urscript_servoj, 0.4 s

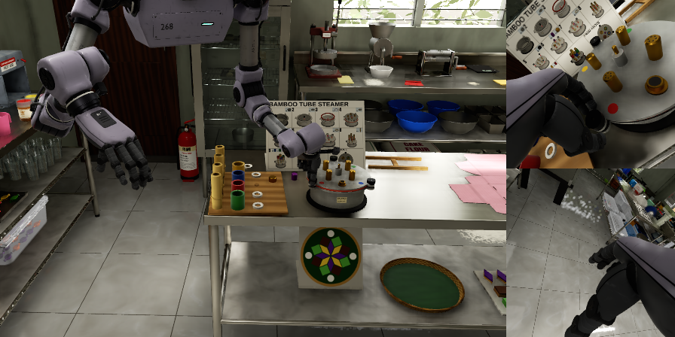R joints 11 30 122 48 -92 -12, 481 -310 413, 0 0 -100, 82 57 0, 96, tips 15 -12 123, 26 105 124, 5 106 125, -16 106 122, -40 102 103. L joints -14 4 92 -18 -108 144, 209 376 118, 1 0 -100, 82 -57 0, 40, tips 15 -19 124, 23 -74 125, 5 -74 126, -11 -40 66, -27 -38 59. Torso joints 706. Base. Camera 1321 -464 806, -79 43 -43, 48 88 0
servoj([0.1998, 0.5281, 2.1323, 0.8361, -1.6078, -0.2020]) # right
rq_move(0) # right
set_thumb([0.015, -0.012, 0.123]) # right
set_index([0.026, 0.105, 0.124]) # right
set_middle([0.005, 0.106, 0.125]) # right
set_ring([-0.016, 0.106, 0.122]) # right
set_little([-0.040, 0.102, 0.103]) # right
servoj([-0.2477, 0.0621, 1.6002, -0.3064, -1.8805, 2.5180]) # left
rq_move(149) # left
set_thumb([0.015, -0.019, 0.124]) # left
set_index([0.023, -0.074, 0.125]) # left
set_middle([0.005, -0.074, 0.126]) # left
set_ring([-0.011, -0.040, 0.066]) # left
set_little([-0.027, -0.038, 0.059]) # left
set_torso([0.706])
set_base([0.000, 0.000, 0.0000])

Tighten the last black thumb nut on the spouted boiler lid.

servoj([0.2008, 0.5276, 2.1317, 0.8362, -1.6083, -0.2021]) # right
servoj([-0.2501, 0.0589, 1.5990, -0.3204, -1.8705, 2.4980]) # left
rq_move(172) # left
set_thumb([0.015, -0.024, 0.124]) # left
set_index([0.023, -0.069, 0.125]) # left
set_middle([0.005, -0.068, 0.126]) # left
set_ring([-0.012, -0.040, 0.065]) # left
